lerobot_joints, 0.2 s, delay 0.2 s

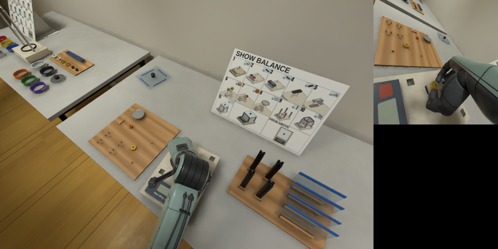R joints -29 7 108 23 -81 -33, 483 331 51, 2 6 -100, 42 91 6, 14, tips 24 32 129, 24 77 130, 8 54 77, -13 52 68. Torso joints 597. Base. Camera 347 68 661, 35 50 -79, 80 -60 -3
{"j1.pos": -28.6, "j2.pos": 7.2, "j3.pos": 107.6, "j4.pos": 23.2, "j5.pos": -81.1, "j6.pos": -33.3, "grip.pos": 12, "thumb_x.pos": 24.2, "thumb_y.pos": 32.2, "thumb_z.pos": 128.7, "index_x.pos": 23.8, "index_y.pos": 77.2, "index_z.pos": 130.4, "middle_x.pos": 8.3, "middle_y.pos": 53.8, "middle_z.pos": 76.6, "ring_x.pos": -13.3, "ring_y.pos": 51.7, "ring_z.pos": 67.8, "t1.pos": 596.8, "forward.pos": 0.0, "left.pos": 0.0, "turn_left.pos": 0.0}

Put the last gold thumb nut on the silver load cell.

{"j1.pos": -28.6, "j2.pos": 7.2, "j3.pos": 107.6, "j4.pos": 23.2, "j5.pos": -81.1, "j6.pos": -33.3, "grip.pos": 18, "thumb_x.pos": 22.2, "thumb_y.pos": 28.5, "thumb_z.pos": 128.7, "index_x.pos": 22.8, "index_y.pos": 84.2, "index_z.pos": 130.4, "middle_x.pos": 8.3, "middle_y.pos": 52.9, "middle_z.pos": 89.2, "ring_x.pos": -13.3, "ring_y.pos": 49.2, "ring_z.pos": 78.5, "t1.pos": 596.8, "forward.pos": 0.1, "left.pos": 0.0, "turn_left.pos": 0.0}
